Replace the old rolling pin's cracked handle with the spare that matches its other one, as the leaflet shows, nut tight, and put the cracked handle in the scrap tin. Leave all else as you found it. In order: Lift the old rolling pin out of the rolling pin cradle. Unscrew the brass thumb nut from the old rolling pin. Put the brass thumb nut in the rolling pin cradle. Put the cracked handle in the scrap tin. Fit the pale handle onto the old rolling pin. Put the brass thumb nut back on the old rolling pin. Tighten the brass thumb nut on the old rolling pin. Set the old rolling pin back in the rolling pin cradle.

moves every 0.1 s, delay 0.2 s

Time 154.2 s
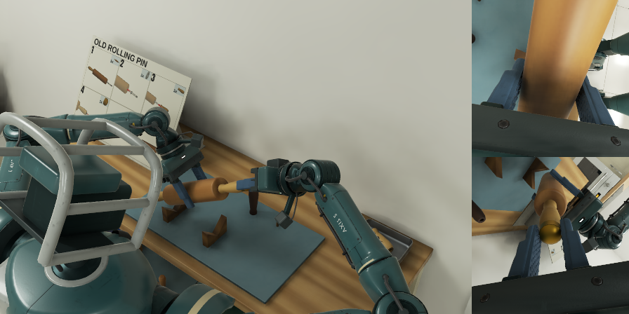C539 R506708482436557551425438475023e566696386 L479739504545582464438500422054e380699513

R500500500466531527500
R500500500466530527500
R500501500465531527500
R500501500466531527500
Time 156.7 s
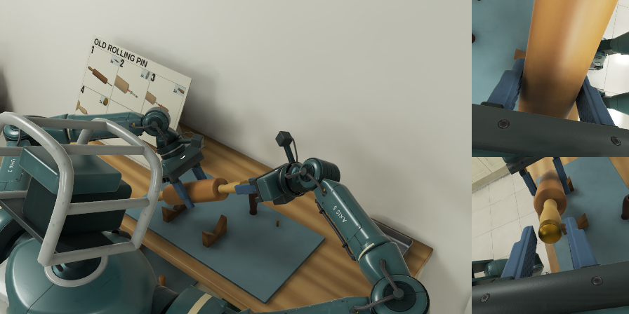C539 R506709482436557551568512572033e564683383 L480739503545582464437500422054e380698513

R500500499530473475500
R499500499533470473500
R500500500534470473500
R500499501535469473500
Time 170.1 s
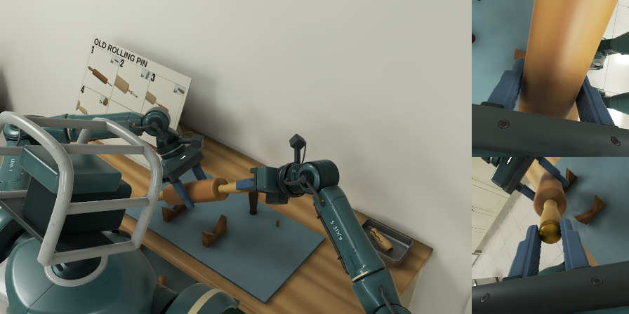C539 R506709482436557551577551539023e565711392 L480739503544582464437500422054e380698513

R500500500487512510500
R500500499483515513500
R500499499482516514500e501494498
R500499500482516515500
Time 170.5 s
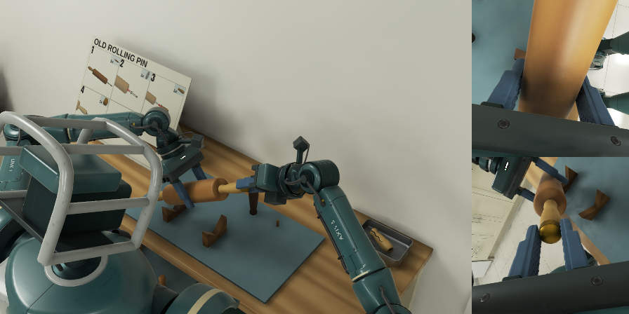C539 R505709482436557551574564521023e566710391 L480739503545582464437500422054e380698513

R500499500482516515500
R501500500482517514500
R501500499482517514500
R500500499483516514500e501494496
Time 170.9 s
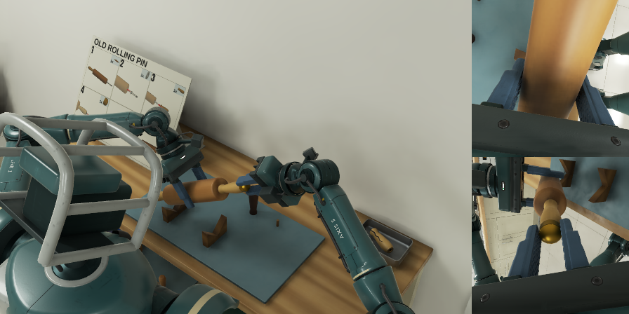C539 R505709482435557551559579485023e566708391 L479739503545582464437500422054e380698513

R500500499485513512500
R500499500489509508500
R500499500494505504500
hold
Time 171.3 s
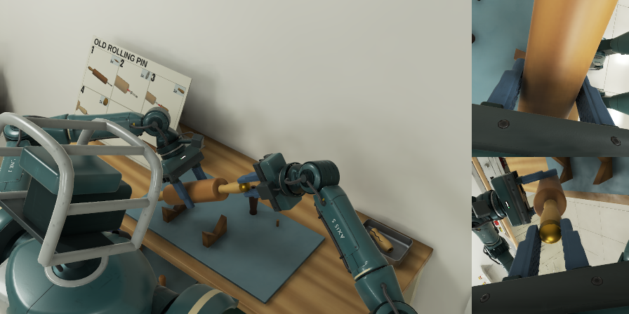C539 R505709482436557551538582457023e566706390 L480739503545582464437500422054e380698513

hold
R500500499497504503500
R500500499492507506500
R500500499487511510500
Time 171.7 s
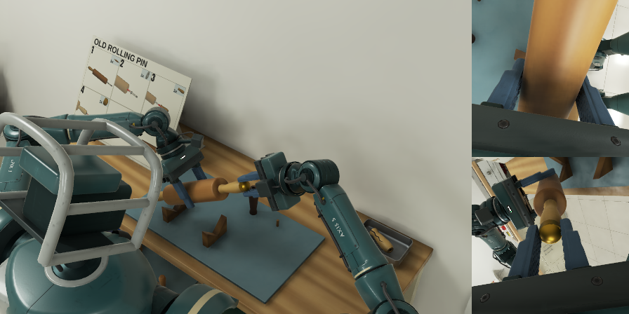C539 R505709482436557551532581451023e566706390 L480739503545582464437500422054e380698513

R500499500484515513500
R500500500482516515500
R500500499482516515500
R500500499481517515500
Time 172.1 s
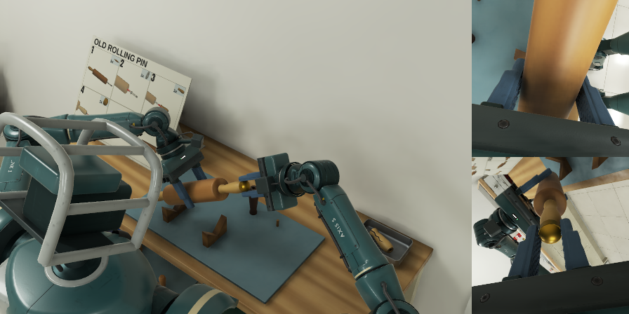C539 R505709482436557551508571430023e566705389 L479739503545582464437500422054e380698513

R500500499481517514500e501492498
R500500500481517515500
R500500500482516515500
R500499500485513512500
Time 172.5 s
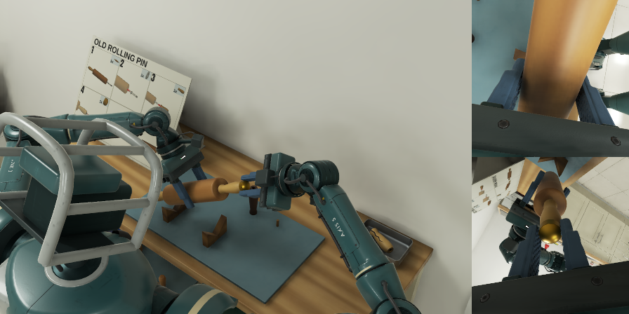C539 R505709482436557552480552417023e566702388 L479739503544582464437499422054e380698513

R500499500489510509500
R500500499493506505500 L500498501502499498500
hold
R500500499499501501500
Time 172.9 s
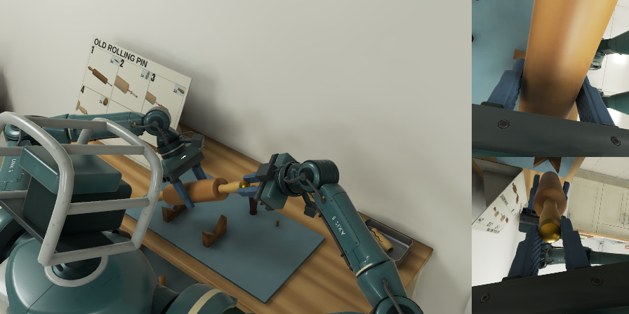C539 R505709482436557552459532414024e566702388 L479739503544582463437499422054e380698513

hold
L500498500
R500499500499501501500
R500500500496504503500
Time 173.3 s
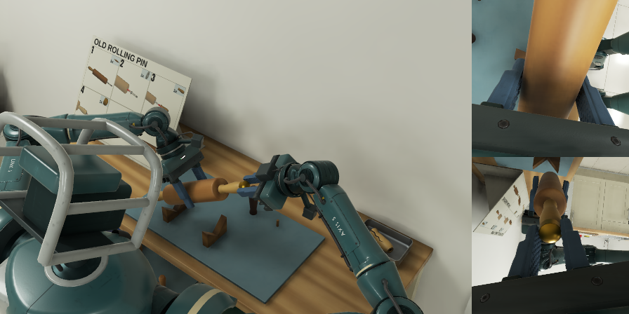C539 R505709482436557552458530415023e566702388 L480739503545582465437500422054e380698513

R500500500492507506500
R500500500487511510500
R500500500483515514500
R500500500481517515500
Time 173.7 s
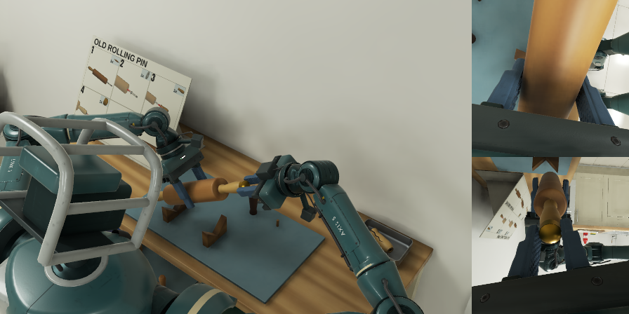C539 R505709482436557552448518416024e566701388 L480739503545582465438501422054e380698513

R500500499481517515500e500493497
R500500500481517515500
R500500500481518516500
R500499500481517516500
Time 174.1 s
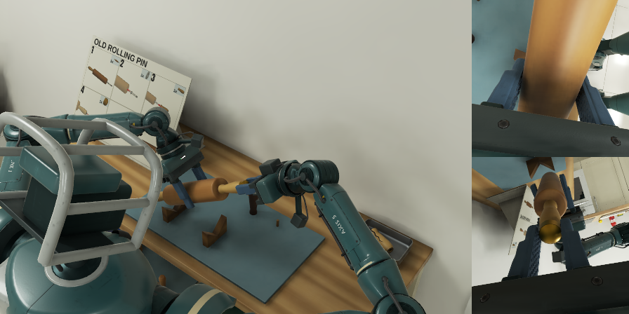C539 R505709482436558551430484431024e566699387 L480739503545582464437500422054e380699513

R500500500482516515500
R500500500485513512500
R500500500489511509500
R500500499493506505500
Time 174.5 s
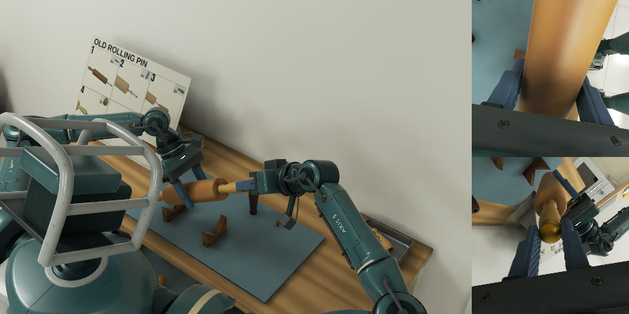C539 R505709482436557551423455454024e566697387 L479739503544582464437500422054e380698513

hold
hold
R500500500496504503500
R500500500492508507500
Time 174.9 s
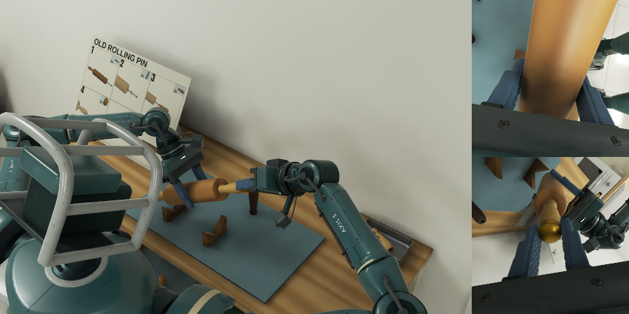C539 R505709482436558551423449461023e566697387 L480739503545582464437500422054e380698513

R500500500487512511500
R500500500483515514500
R500500500482517514500e499491499
R500500500482517514500
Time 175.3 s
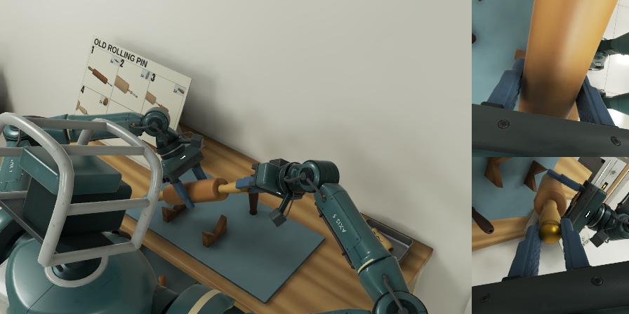C539 R505709482436557551428432487023e566696386 L479739503545582464437500422054e380698513

R500500499481517515500
R500500499480517516500
R500500500481517515500
R500500500482517514500
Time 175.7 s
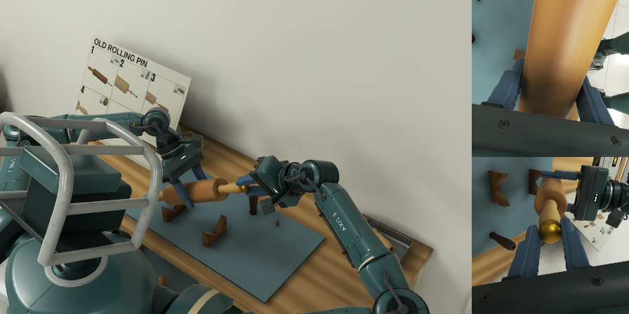C539 R505709482436558551443420518024e566694386 L480739503545582465437501422054e380698513

R500500499485514512500
R500500499488511510500
hold
R500500500497502502500
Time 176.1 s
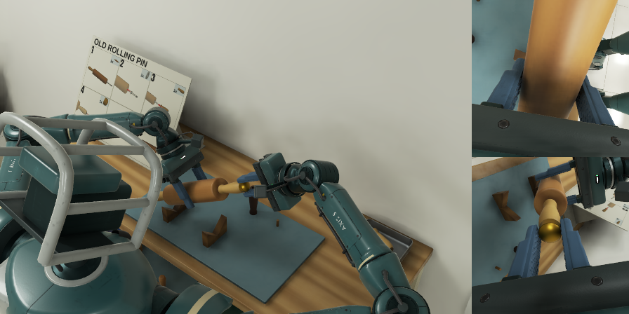C539 R506709482436557551463419545024e566692385 L480739503544582464437500422054e380698513

hold
hold
R500500499497503502500
R500500499493507505500
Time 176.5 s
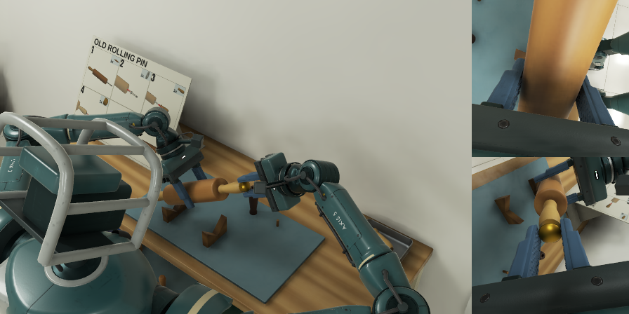C539 R506709482436557551465419547023e566692385 L480739503545582464437500422054e380698513

R500500500488510509500
R500500500486513511500
R500500500484514512500
R499500499484514512500
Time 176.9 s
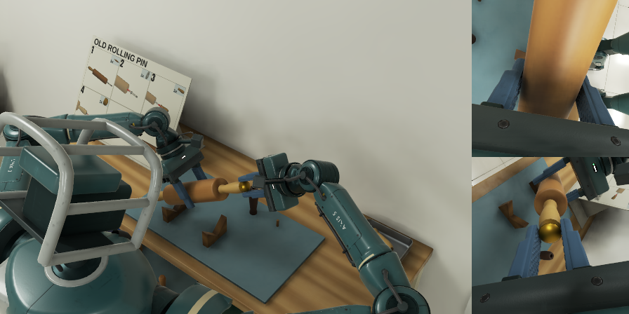C539 R506709482436558551481424562023e566691385 L480739503545582465438501422054e380698513

R499500500484514513500e499492498
R500500500484514513500
R500500500484514513500
R500500499485514512500
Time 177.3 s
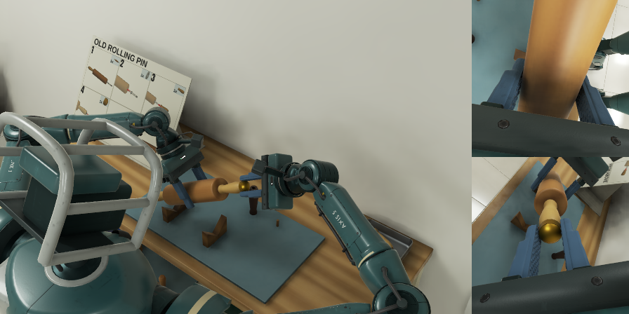C539 R505709482436558551507438578024e565688384 L480739503545582464437500422054e380699513

R500500499487511510500
R500500500491508507500
R500499500494505504500
hold
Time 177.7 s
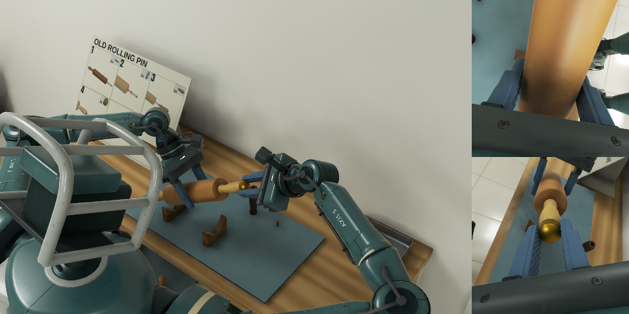C539 R506709482436558551528455585023e565687384 L480739503545582464437500422054e380698513

R500500500499501501500
hold
R500500500499501501500
R500500499496503503500
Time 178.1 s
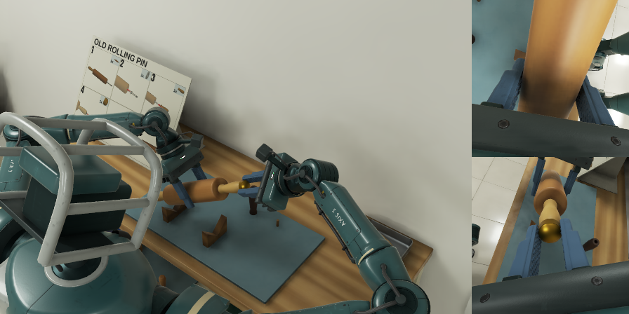C539 R506709482436558551529457585023e565687384 L480739503545582464437500422054e380699513

R500500499492507507500
R500500500487511510500
R500500500484514513500
R499500500483515514500
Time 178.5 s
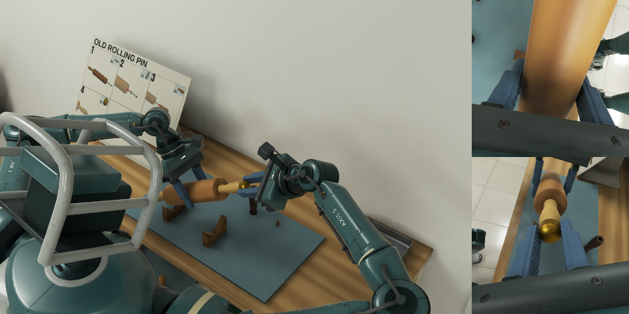C539 R506709482436558551540468586024e565686384 L480739503545582464437500422054e380698513

R499500499483516514500
R499500499483515513500
R500500500483515513500
R500500500486513512500
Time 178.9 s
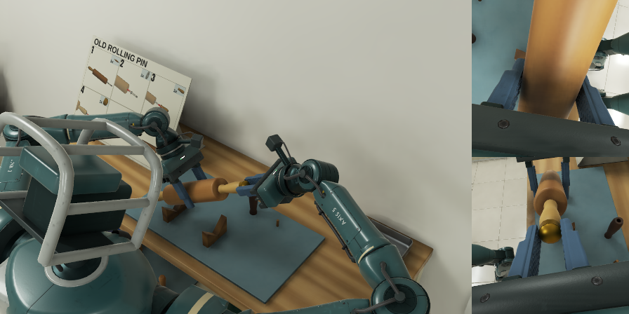C539 R505709482436557551561498579023e564684383 L479739503545582464437500422054e380698513

R500500500489510509500
R499500500494505505500
hold
hold
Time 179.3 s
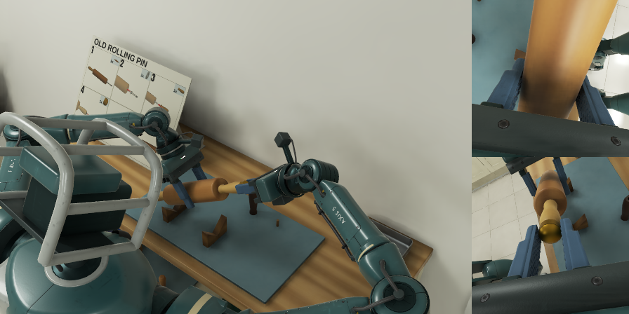C539 R505709482436557551570517569024e564683383 L480739503545582464437500422054e380698513

hold
R500500500499500500516
hold
hold
hold
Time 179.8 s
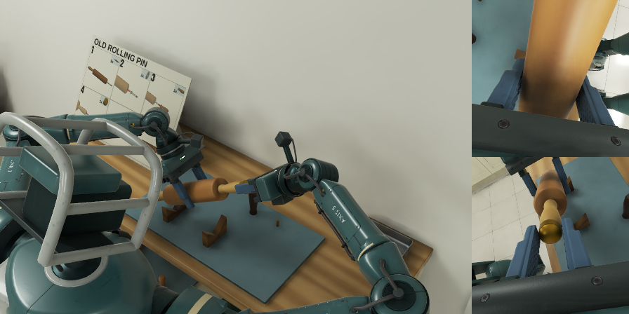C539 R505709482436558550570518569039e564683384 L480739503545582465438501422054e380698513

R501499498500500500512
R503497497 L499499500499500501500
R507493494500500500515
R512488490
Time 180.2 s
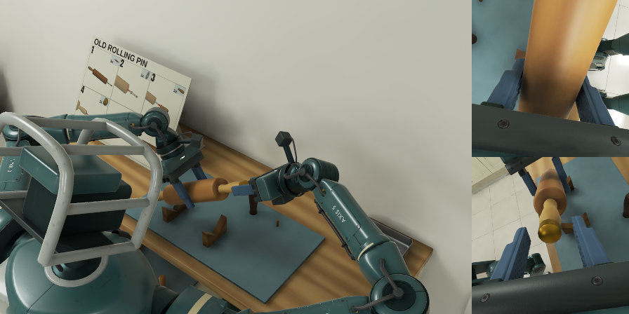C539 R506709482436558550570518569051e564683383 L479739504545582465438501422054e380698513

R516485486501500500515
R518483485
R520482484500500500516 L500498500
R521481484
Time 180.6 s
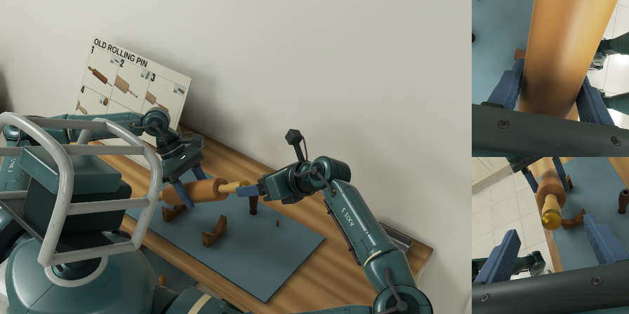C539 R512703477436557551570518569075e564684377 L479739503545582464438500422054e380698513

R520482484
R518484485
R513488489e498497490
R508492493e498496493
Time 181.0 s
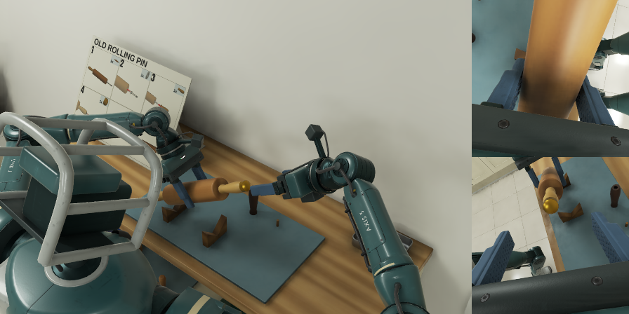C539 R521696470436557551571518569088e564685371 L480739503545582464438500422054e380698513

R505495496e499498496
Re500500499
hold
hold
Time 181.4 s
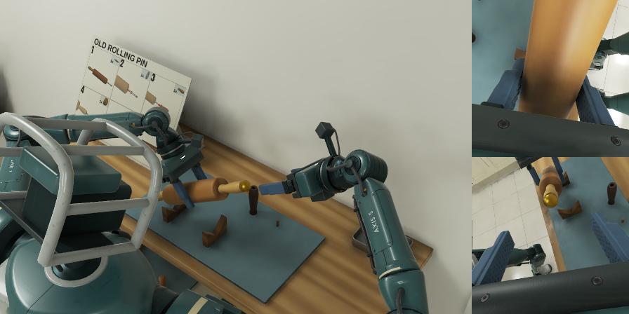C539 R523693468436557551570518569088e564684369 L480739504545582464438500422054e380698513

hold
L500499500
L499500501501500501500
L499503502503500503500
L499504503504500505500
L498506504505500506500
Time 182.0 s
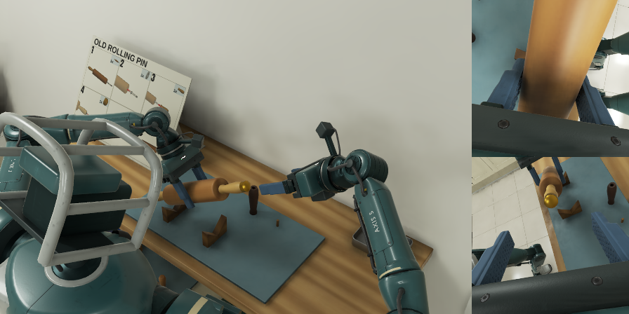C539 R523693468436558551570518569088e564684369 L479740504543584466438500422054e381698513

L497508505506500507500
L497509505506500508500
L497509505506500509500
L497508506507500508500
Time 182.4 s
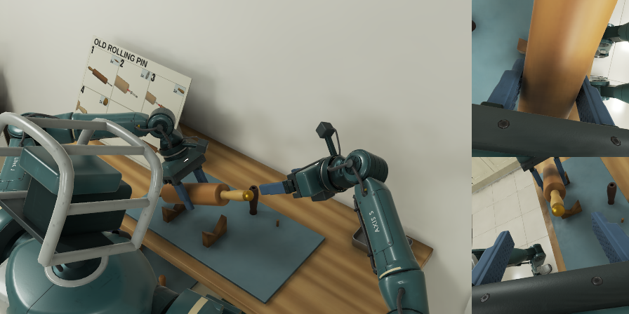C539 R523693468436558551570518569088e564684369 L479744506535589472438500422054e385696513

L497508506507501508500
L497508505507500508500
L496509505507500508500
L496508505507500508500
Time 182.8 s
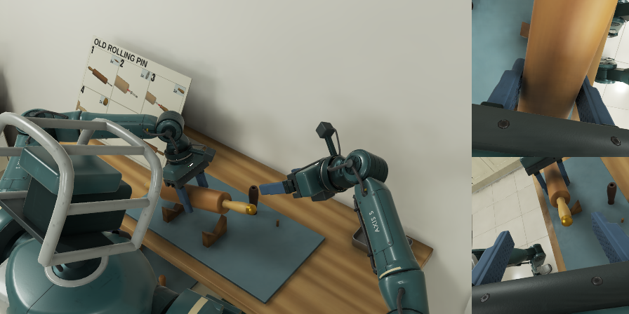C539 R523693468436558551570518569088e564684369 L477748508523595481437500422054e390693513

L497507505507500508500
L497507506507500508500
L497508506506500508500e514494498
L497508505505500507500e513495498
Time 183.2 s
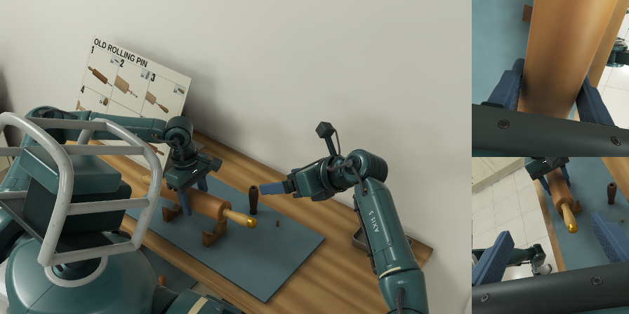C539 R523693468436558551570518569088e564684369 L476752510511599491438500422054e395691513

L498508503505500505500e512496498
L499509502503500503500
L499509501502500502500
L499508501
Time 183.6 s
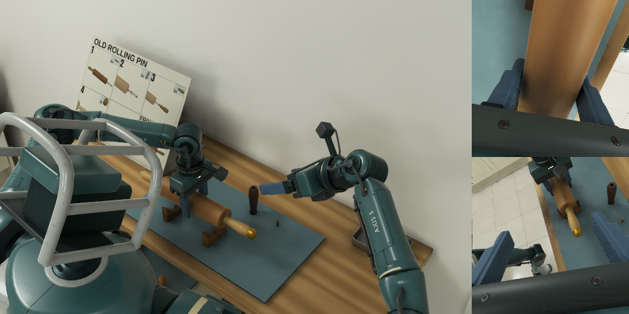C539 R523693468436558551570518569088e564684369 L475757512502600499438500422054e400690512

L500506500
L500504499
L500502499
hold
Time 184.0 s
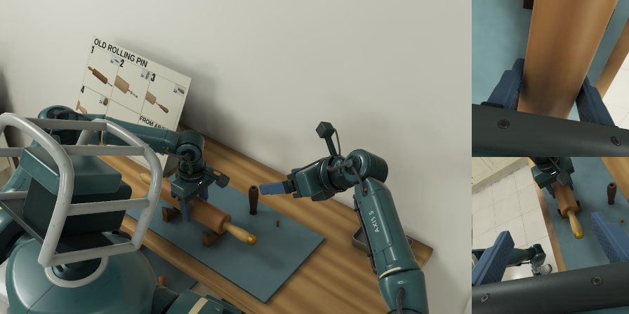C539 R523693468436558551570518569088e564684369 L475761513500600500438500422054e400692512

hold
L500498500
hold
hold
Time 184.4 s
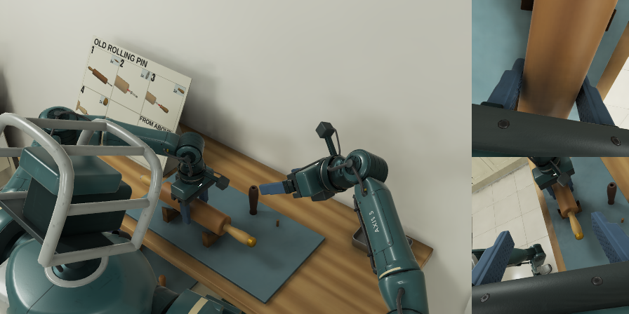C539 R523693468436558551570518569088e564684369 L475761512500600500438500422054e400692512

L500499500
L500500500
L500502500
L501503500
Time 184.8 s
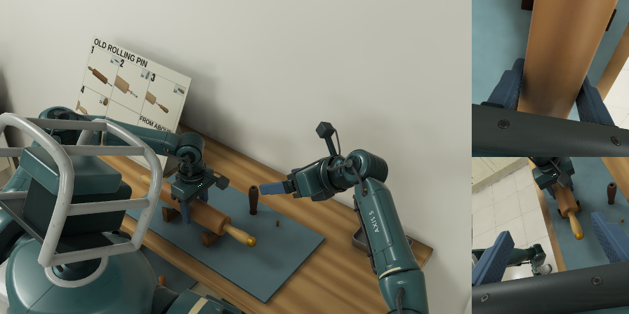C539 R523693468436558551570518569088e564684369 L475761513500600500438500422054e400692512

L501504499
L500503499
L499503499
L500503500
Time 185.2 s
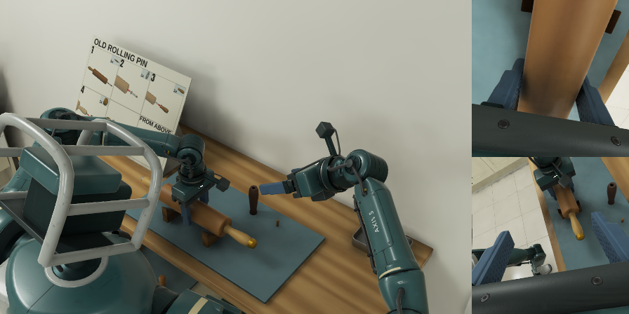C539 R523693468436558551570518569088e564684369 L475763512500600500438500422054e401693512

L500502500
L500500500
L500500500
hold
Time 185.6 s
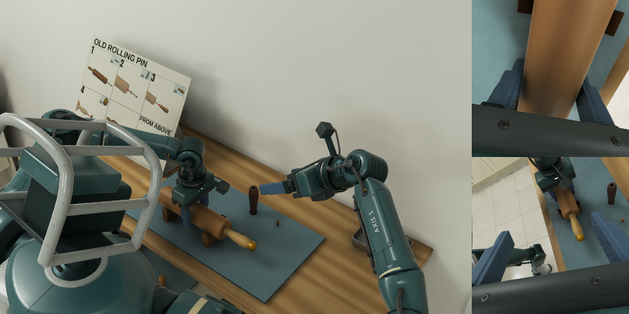C539 R523693468436558551570518569088e564684369 L475765512501600500437500422054e401694512

hold
L500502500500500501526
hold
hold
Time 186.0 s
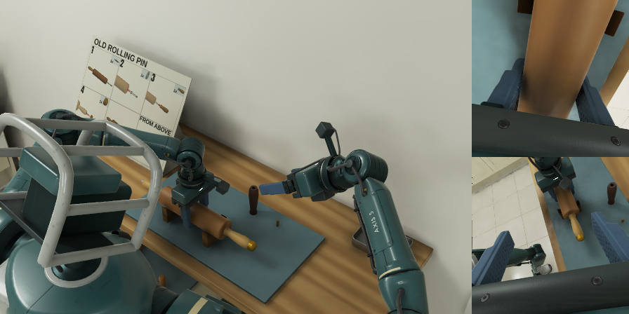C539 R523693468436558551570518569088e564684369 L475765512501600500438500422054e401694512

L500500500
hold
hold
L500499500500500500504
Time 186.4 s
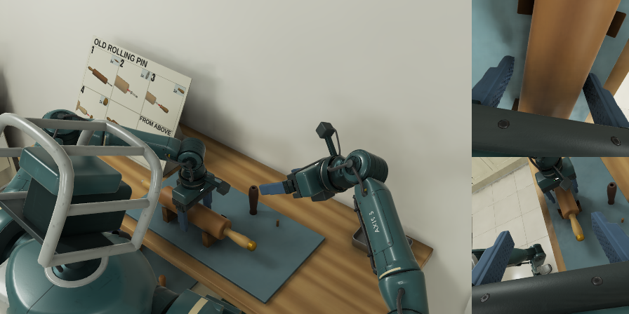C539 R523693468436558551570518569088e564684369 L475765512500600500438500422080e401694512

L500496500
L500490500500500500505
L500484500
L499479500500500500505
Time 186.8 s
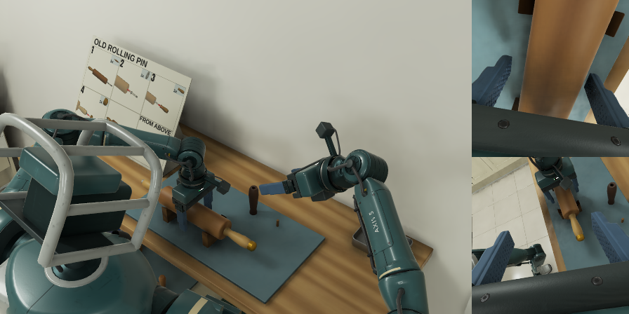C539 R523693468436558551570518569088e564684369 L475763512500600500438500422088e401693512

L499476500
L499473500500500500505
L499472500
L496471499500500500506
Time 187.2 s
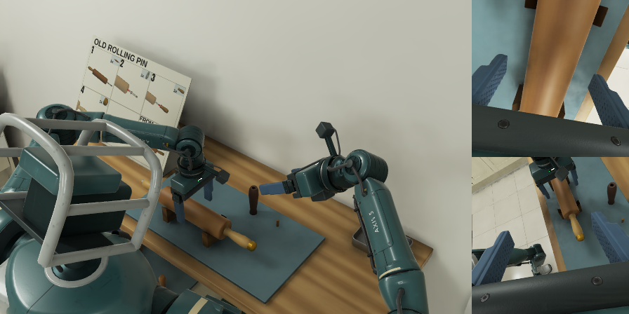C539 R523693468436558551570518569088e564684369 L475754512500600500438500422098e400689512

L491471498
L486470496500500500506
L482468496
L480469495e481482496
